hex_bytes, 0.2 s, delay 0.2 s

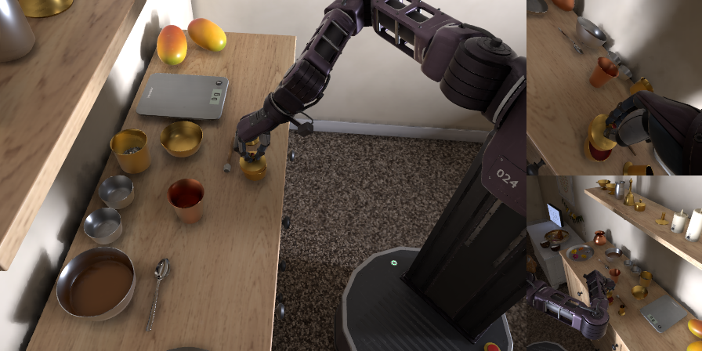R -19 673 594, 0 100 0, -99 0 -14, 4, tips 13 32 104, 19 48 105, 5 49 105, -9 36 47, -18 35 43. Camera 1553, 0 78 63, 100 0 0

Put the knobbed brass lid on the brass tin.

7C27E584A80280482CFFF800800800800800800800800800800800800800800800
